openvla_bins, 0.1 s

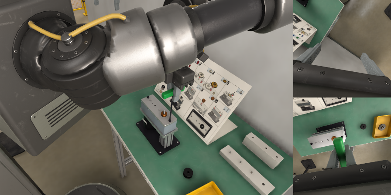R 87 -6 659, 0 73 68, 54 57 -62, 17. L -178 -412 883, 0 73 68, -83 -37 41, 110. Base. Camera 1554, 0 -73 -68

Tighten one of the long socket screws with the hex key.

128 127 127 128 128 128 0 128 128 128 128 128 128 255 128 128 128
